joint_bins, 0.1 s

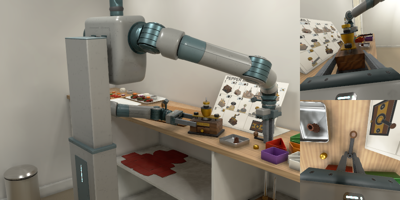R joints 63 52 -87 80 74 -70 -52, 612 -441 13, -1 -3 -100, 99 -13 0, 21. L joints 7 23 -46 97 109 -22 91, 492 -79 59, 39 -91 -9, -92 -40 0, 100. Torso joints 880. Base. Camera -842 -1400 607, 59 78 -22, 79 -61 -3

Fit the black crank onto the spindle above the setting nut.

128 130 129 131 128 129 129 19 128 128 128 128 128 128 128 179 128 128 128 128
